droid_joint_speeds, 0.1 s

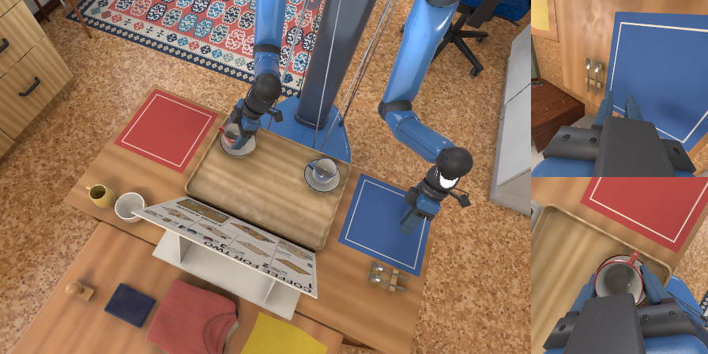R joints -22 3 121 -26 -115 60, 456 -164 58, 26 -33 -91, -78 -62 0, 71. L joints 29 12 115 14 -100 -113, 529 401 88, 50 -1 -87, -87 0 -50, 24. Torso joints 555. Base. Camera 937 87 926, -41 -11 -91, -40 91 7

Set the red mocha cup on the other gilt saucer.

[-0.06, -0.04, 0.00, -0.01, 0.01, 0.07, 0.34, 0.00, 0.00, 0.00, 0.00, 0.00, 0.00, 0.75, 0.000, 0.000, 0.000, 0.00]
